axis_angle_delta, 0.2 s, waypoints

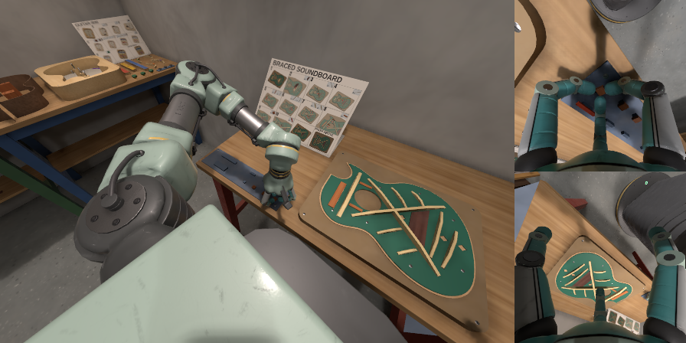R 332 -300 220, 0 0 -100, -35 94 0, 142, tips 0 -82 147, 71 41 147, -71 41 147. L 345 231 6, 0 0 -100, -100 7 0, 16, tips 0 16 133, 14 -8 133, -14 -8 133. Base. Head 45 50. Camera 79 54 530, 45 46 -77, 71 -71 0

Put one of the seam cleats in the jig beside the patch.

right position: 0.0 0.0 0.0; rotation: -0.27 0.63 -0.73 0.4; index: 0.0 0.0 0.0; middle: 0.0 0.0 0.0
left gripper: 0.6; thumb: 0.0 -0.4 0.0; index: -0.5 0.3 0.0; middle: 0.5 0.3 0.0
base: 0.0 0.0 0.0
